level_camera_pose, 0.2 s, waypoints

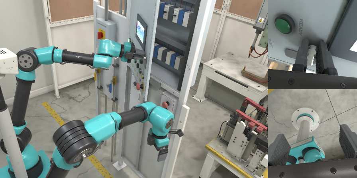R 165 832 742, 0 100 0, 38 0 -93, 94. L 79 555 1151, 96 21 17, 21 -98 4, 18. Camera 2022, 4 56 83, 100 -7 0
R541708435500600500538500407094 L520639538596521517521402504018

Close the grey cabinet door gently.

R541708436 L525639539596522517521402504000
